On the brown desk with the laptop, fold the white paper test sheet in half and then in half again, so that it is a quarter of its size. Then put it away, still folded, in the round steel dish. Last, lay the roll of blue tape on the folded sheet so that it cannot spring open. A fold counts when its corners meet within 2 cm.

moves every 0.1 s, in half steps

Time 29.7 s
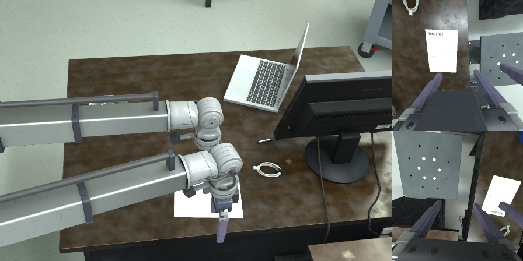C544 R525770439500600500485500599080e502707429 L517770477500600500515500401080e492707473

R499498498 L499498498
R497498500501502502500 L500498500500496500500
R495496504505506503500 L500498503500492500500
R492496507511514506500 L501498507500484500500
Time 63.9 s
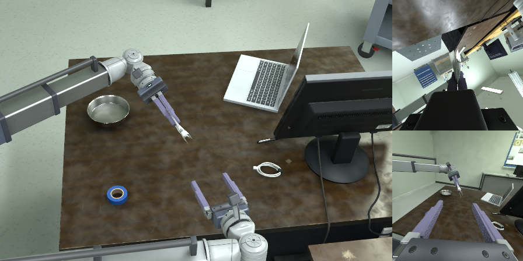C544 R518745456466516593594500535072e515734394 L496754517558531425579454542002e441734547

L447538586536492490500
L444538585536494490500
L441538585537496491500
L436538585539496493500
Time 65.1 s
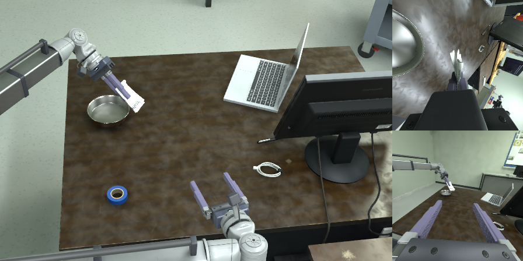C544 R518745456466516593594500535077e515734394 L454777567566567467570429496002e400734566

L416526562532504507500
L420522554529504506500
L438516541524504506500
L458510525517502504500
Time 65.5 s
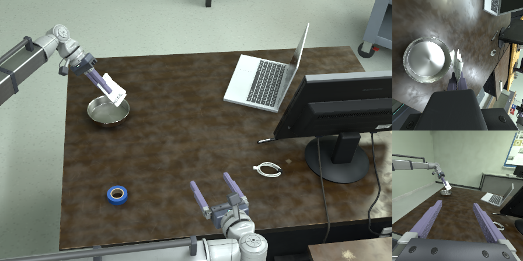C544 R518745456466516593594500535077e515734394 L438782579563575479572434480002e388734569

L481504511508502503500
hold
hold
hold
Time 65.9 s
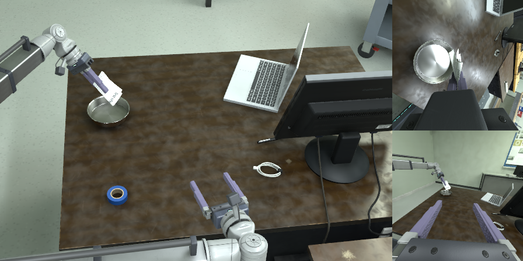C544 R518745456466516593594500535077e515734394 L435783581562576481573436477002e387734569

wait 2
R500502500 L499502498
R500514500e500516500 L499514498e500516500
R499532498e500532500 L499530498e500532500
R500546497e500542500 L502546499e502542499
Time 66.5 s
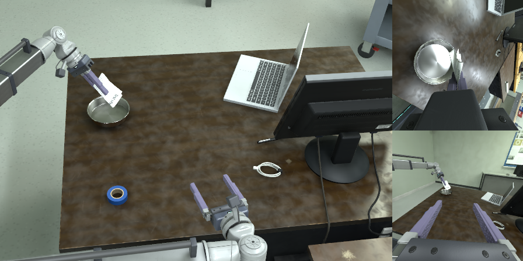C544 R518748456466516593594500535077e515738394 L435786581561577481573436477002e387738569

R500556497e500546500 L500554500e506546498
R499556498e500546500 L499556498e506546498
R499552498e498546501 L499552498e502546499
R499544498e500546500 L499546498e499546498
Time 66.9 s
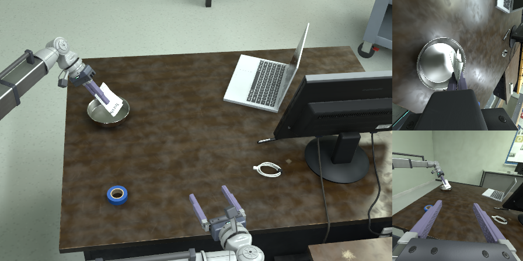C544 R518759456466517592594500535077e515748394 L435797581560578482574437477002e387748569

R499532498e502542499 L499534498e493542501
R499516498e500524500 L499516498e496524501
hold
hold
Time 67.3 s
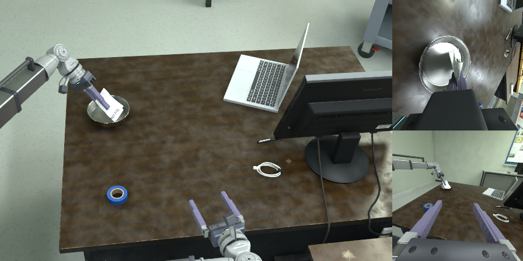C544 R518764456466516593594500535077e515753394 L435801581562576481573436477002e387753569

hold
hold
L500498500500500500533
hold
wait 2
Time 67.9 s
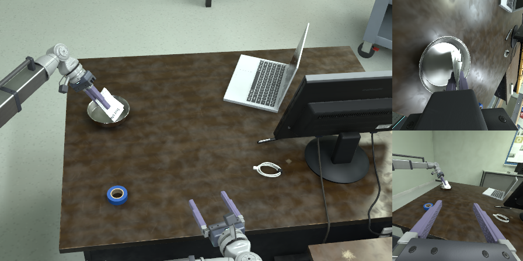C544 R518763456466516593594500535077e515753394 L436801581561577481573436477010e387753570

hold
hold
hold
hold
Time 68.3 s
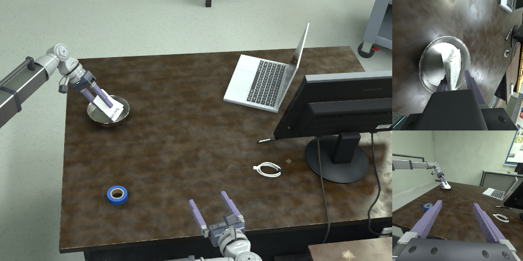C544 R518763456466516593594500535077e515753394 L436801581561577481573436477035e387753570

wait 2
R500494497 L500494497
R500484497e500486500 L500484497e499486498
R499468498e500470500 L499466498e499470498
R499450498e500458500 L499450498e497458500
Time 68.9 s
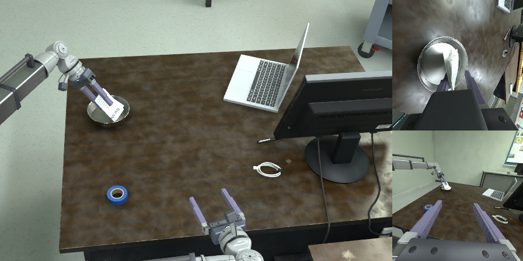C544 R518759456466516593594500535077e515750394 L436797581562576481573436477035e387750569

R499440498e500452500 L499438498e493452501
R499438498e502452499 L499438498e493452501
R500444500e500454500 L499442498e497454500
R502450499e500454500 L499448498e502454499
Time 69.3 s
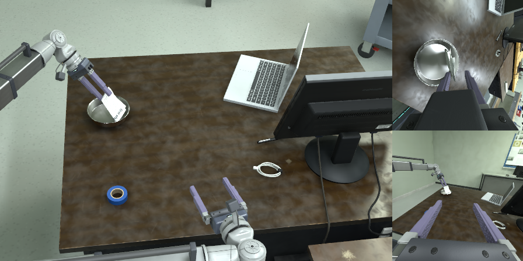C544 R518748456466515593594500535077e515740394 L435786581563575481572434477035e386740570

R500460497e500456500 L502458499e506456498
L502476499
R499492498
hold
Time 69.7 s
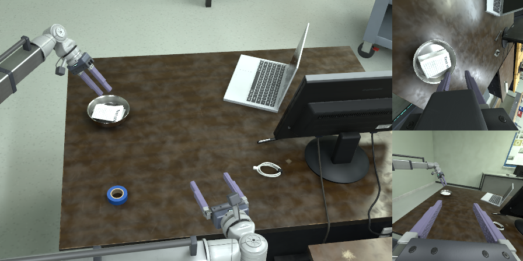C544 R518745456466516593594500535077e515735394 L436783581561577481573436477035e387735569

hold
hold
L499496496500500500526
L501500486504502502500
L504506470507506505540
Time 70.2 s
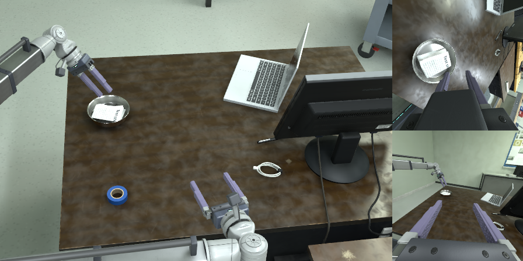C544 R518745456466516593594500535077e515735394 L436783579561577482573437475044e387735568

L511512445511510509540
L515518426516516512532
L519522409520520517500
L520524404521520519500
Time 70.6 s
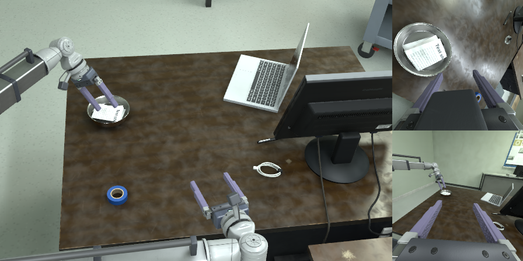C544 R518745456466516593594500535077e515735394 L439788563551585485575448460079e393735554

L520522401519520518500
L520522401517522517500
L520520401516524518500
L520518401517524520500
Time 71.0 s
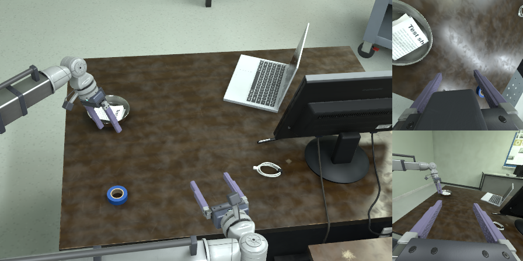C544 R518745456466516593594500535077e515734394 L443792543537592489573464442080e403734533

L520516401514524519500
L521514399514524519500
L521512399513524521500
L521510399511524519500
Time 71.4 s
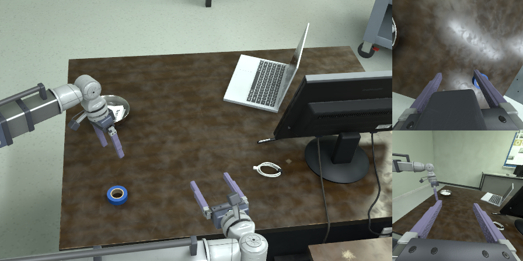C544 R518745456466516593594500535077e515734394 L448796522521598494566481427080e413734513

L520508401510526521500
L520506401510526521500
L518504405509524519500
L517502413507522518500
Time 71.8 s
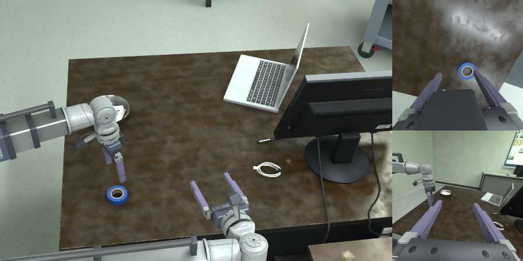C544 R519745456466516593594500535077e515734394 L452797502506600499554496416080e424734495

L513500436505518515500
L509500458501512510500
L504500478
hold
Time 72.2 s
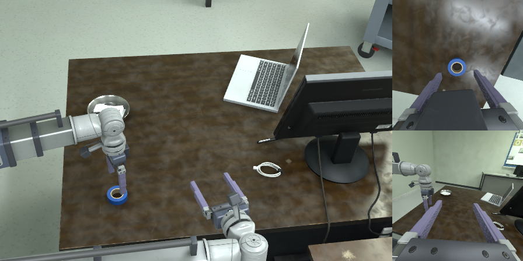C544 R519745456466516593594500535077e515734394 L454797494500600500548500412080e430734486

L499500498500500500500
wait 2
R499502498e500506500 L500504500e500506500
R497516500e500520500 L500518500e500520500
R500534500e500536500 L500534500e500536500
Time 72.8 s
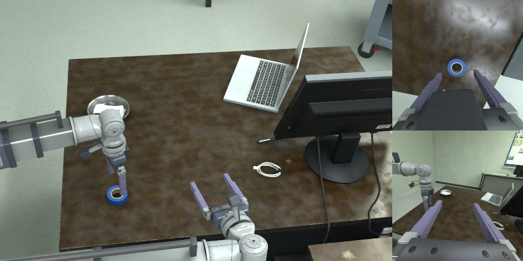C544 R518746456466516593594500535077e515736394 L454799494500600500548500412080e430736486

R500544500e501544502 L499544498e500544500
R500544500e500546500 L497544500e500546500
R497534500e500536500 L497534500e500536500
Re500520500 L500516500e500520500
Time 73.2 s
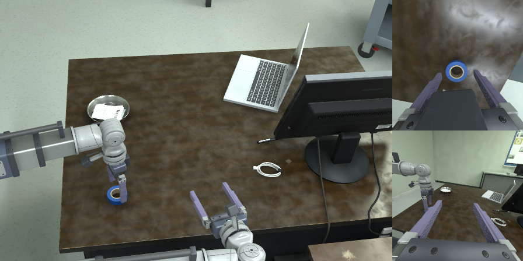C544 R519755456466516593594500535077e515745394 L454808494500600500548500412080e430745486

L500502500e500504500
hold
hold
hold
R500502500 L500504500
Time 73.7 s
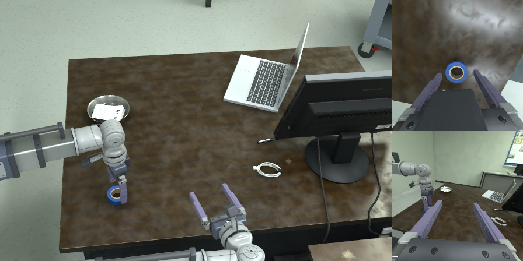C544 R518755456466516593594500535077e515745394 L454808495500600500548500412080e430745486

R499514498e500518500 L500516500e500518500
R499528498e500532500 L499528498e500532500
R499534498e500536500 L499534498e499536498
R500526500e500528500 L499526498e500528500
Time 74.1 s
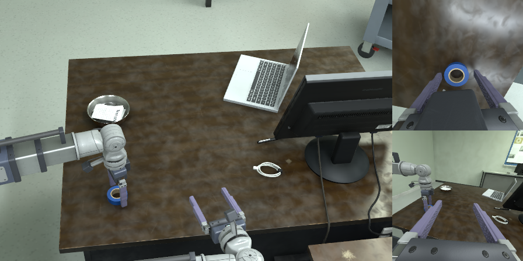C544 R518761456466516593594500535077e515750394 L454813494500600500548500412080e430750486

L500512500
hold
hold
hold
